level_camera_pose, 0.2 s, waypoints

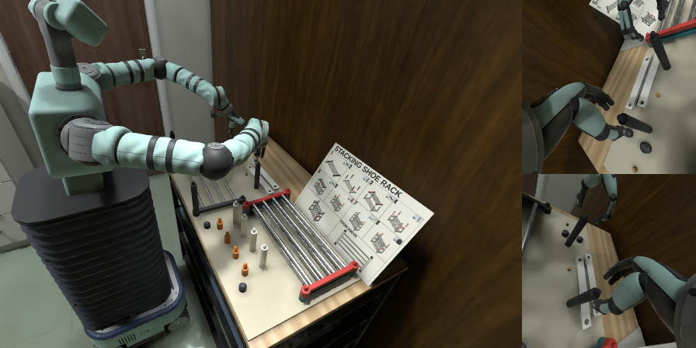R 33 619 932, 0 100 0, 29 0 96, 39, tips 13 13 104, 20 66 105, 5 65 105. L -62 621 1109, 0 100 0, -100 0 3, 40, tips 13 -13 104, 20 -66 105, 6 -66 105. Base. Camera 783, 4 60 80, 100 -7 0
R508655483500600500529500596039t500500500i500500500m500500500 L485655527500600500400500503040t500500500i500500500m500500500 B500500500

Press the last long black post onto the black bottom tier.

R508657483500600500529500596040 L484657527t500501500i500499500
